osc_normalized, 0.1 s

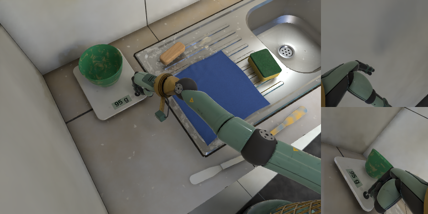R 316 -714 838, 20 -27 -94, 32 -89 33, 0, tips 18 37 67, 15 39 104, 5 36 62. L 438 -48 1078, 0 0 -100, -100 0 0, 81, tips 13 10 103, 18 -89 104, 3 -89 105. Camera 436 -352 1519, -20 -37 -91, -86 52 -2

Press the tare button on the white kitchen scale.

[-0.002, -0.004, -0.012, 0.000, 0.000, 0.000, 1.00, 0.000, 0.000, 0.000, 0.000, 0.000, 0.000, 0.000, 0.000, 0.000, 0.000, 0.000, 0.000, 0.000, 0.000, 0.000, -1.00, 0.000, 0.000, 0.000, 0.000, 0.000, 0.000, 0.000, 0.000, 0.000]
